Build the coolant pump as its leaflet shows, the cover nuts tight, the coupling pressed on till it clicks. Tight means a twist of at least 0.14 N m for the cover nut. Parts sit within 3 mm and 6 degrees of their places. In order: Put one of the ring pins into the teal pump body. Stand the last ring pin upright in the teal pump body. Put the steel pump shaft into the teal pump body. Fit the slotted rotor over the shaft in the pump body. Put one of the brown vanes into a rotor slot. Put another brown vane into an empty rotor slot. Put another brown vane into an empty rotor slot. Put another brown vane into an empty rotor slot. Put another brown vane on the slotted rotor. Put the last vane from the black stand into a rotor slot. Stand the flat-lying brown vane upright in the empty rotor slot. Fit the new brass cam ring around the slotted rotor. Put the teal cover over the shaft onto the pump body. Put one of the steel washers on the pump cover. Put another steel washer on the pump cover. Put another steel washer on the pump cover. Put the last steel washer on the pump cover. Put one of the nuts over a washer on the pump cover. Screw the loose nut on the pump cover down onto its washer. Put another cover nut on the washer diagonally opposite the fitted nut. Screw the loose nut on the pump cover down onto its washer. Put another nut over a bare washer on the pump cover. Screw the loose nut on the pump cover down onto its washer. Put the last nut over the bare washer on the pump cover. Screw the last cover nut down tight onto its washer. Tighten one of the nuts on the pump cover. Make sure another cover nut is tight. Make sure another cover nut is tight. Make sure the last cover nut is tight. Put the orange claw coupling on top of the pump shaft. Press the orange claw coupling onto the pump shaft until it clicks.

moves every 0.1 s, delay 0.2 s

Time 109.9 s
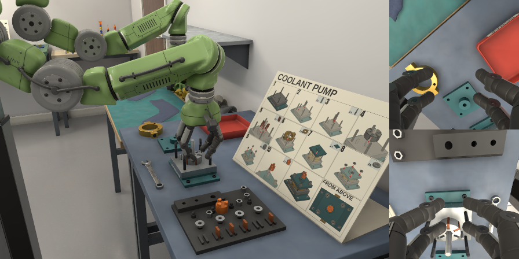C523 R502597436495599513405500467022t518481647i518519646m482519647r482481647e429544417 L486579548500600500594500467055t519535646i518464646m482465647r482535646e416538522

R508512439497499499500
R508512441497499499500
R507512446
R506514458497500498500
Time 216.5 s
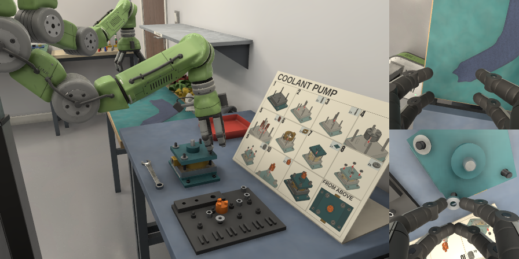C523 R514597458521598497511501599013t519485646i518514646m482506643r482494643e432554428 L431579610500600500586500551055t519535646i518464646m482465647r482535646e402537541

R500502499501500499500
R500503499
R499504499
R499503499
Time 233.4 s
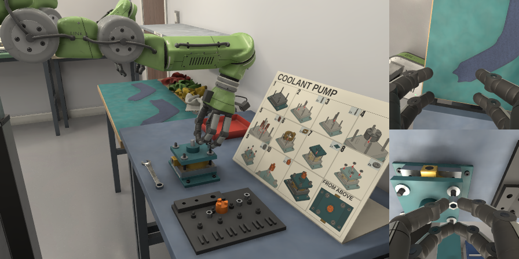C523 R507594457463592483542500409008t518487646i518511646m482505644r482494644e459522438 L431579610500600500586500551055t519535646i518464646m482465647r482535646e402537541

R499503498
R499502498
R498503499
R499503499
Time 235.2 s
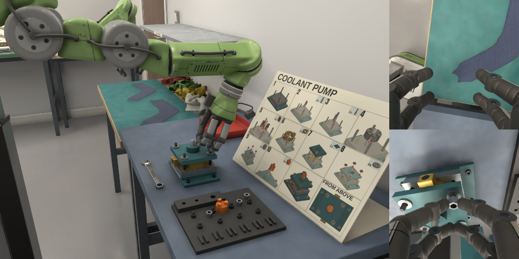C523 R507597458459591499503500400008t518488646i518512646m482505644r482494644e459529433 L431579610500600500586500551055t519535646i518464646m482465647r482535646e402537541

R501500501501557500500t500516493i500477489m500482490r500518490
R502500501501557500500t501517492i500475487m500479488r500520489
R503500500500557500500t501518491i500474486m500478487r500521488
R503500500500557500500
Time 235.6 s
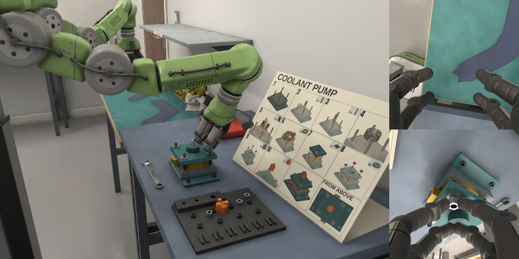C523 R507597460471591529430501429007t518488646i518511646m482505644r482494644e448544424 L431579610500600500586500551055t519535646i518464646m482465647r482535646e402537541

R503500499501558500500
R504500498501558500500
R504500497501558500500
R503500496500558500500
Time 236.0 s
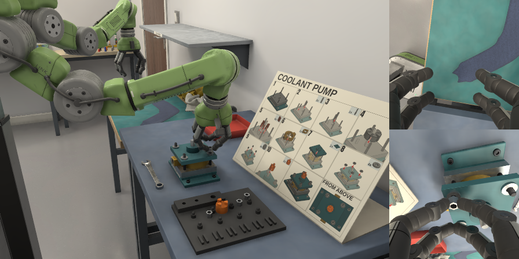C523 R510597461501591541400500503007t519488646i518511646m482504644r482494644e432554420 L431579610500600500586500551055t519535646i518464646m482465647r482535646e402537541

R503500495500558499500
R502501495500557499500
R501500494500558499500
R500500494500557500500
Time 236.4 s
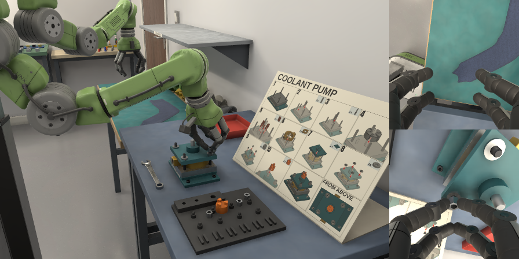C523 R512597460531591527434500575007t519488646i518511646m482504644r482494644e420558420 L431579610500600500586500551055t519535646i518464646m482465647r482535646e402537541

R500501494500558500500
R499500494500558500500
R498500494499557500500
R497500494499557500500
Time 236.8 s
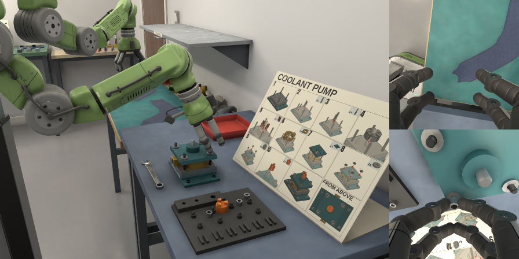C523 R513597458541591496510500599007t519489645i518512646m482504644r482494644e422558425 L431579610500600500586500551055t519535646i518464646m482465647r482535646e402537541

R497500495499557500500
R496500496500557500500
R496500496500557500500
R495500497500557500500
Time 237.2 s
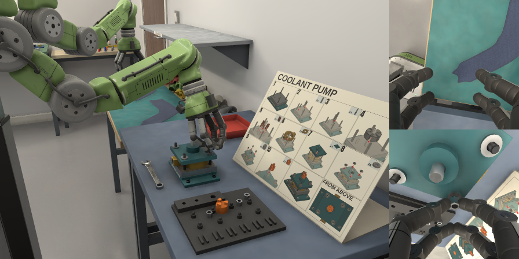C523 R511597455525591467580500560007t519489645i518512646m482504644r482494644e434553435 L431579610500600500586500551055t519535646i518464646m482465647r482535646e402537541

R495500498500553501500
R497500498500534501500
R498499498500513500500
hold
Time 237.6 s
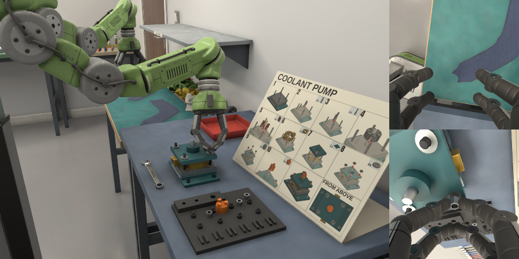C523 R509597455494591459599500487007t519489645i518512646m482504644r482494644e447545441 L431579610500600500586500551055t519535646i518464646m482465647r482535646e402537541

hold
R499500498500498500500t499513494i500479490m500484491r500516491
R499500498500496500500t500504498i500492497m500494497r500506497
R499500498501491500500t500499500i500501500m500501500r500499500
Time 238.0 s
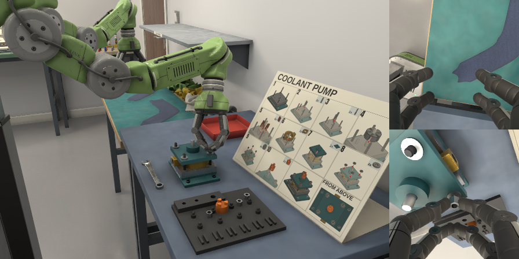C523 R509597455493591459598500482007t519489645i518512646m482504644r482494644e447545441 L431579610500600500586500551055t519535646i518464646m482465647r482535646e402537541

R500500497501485500500t500499500i500501500m500501500r500499500
R501500497501475500500t500498500i500501500m500502500r500498500
R502499499501465500500t500498500i500502500m500502500r500498500
R502499500501454500500t500497500i500503500m500502500r500497500
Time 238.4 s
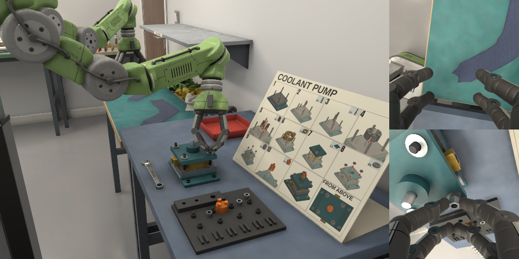C523 R509598454499591459600500497011t519487646i518514646m482506645r482492644e443547439 L431579610500600500586500551055t519535646i518464646m482465647r482535646e402537541

R503499500501447500500m500502500r500498500
R503500501501444500500t500499500
R503499502501443500500t500501500m500503500r500498500
R502499502500443501500t500500501m500506501r500495501
